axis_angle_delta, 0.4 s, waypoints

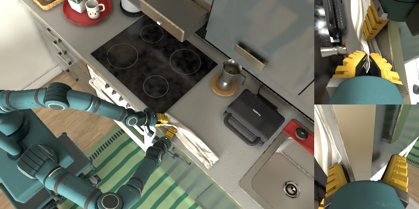R 595 -441 861, 75 17 -64, -62 -15 -77, 83. L 620 -372 932, 70 -50 -51, -41 30 -86, 0. Camera 170 -710 2226, 34 30 -89, 71 -71 3

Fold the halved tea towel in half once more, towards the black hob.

right position: 0.0 0.0 -0.1; rotation: -0.23 0.96 -0.14 0.2; gripper: 8.1
left position: -0.4 -0.1 0.1; rotation: -0.17 -0.65 0.74 0.5; gripper: 0.0
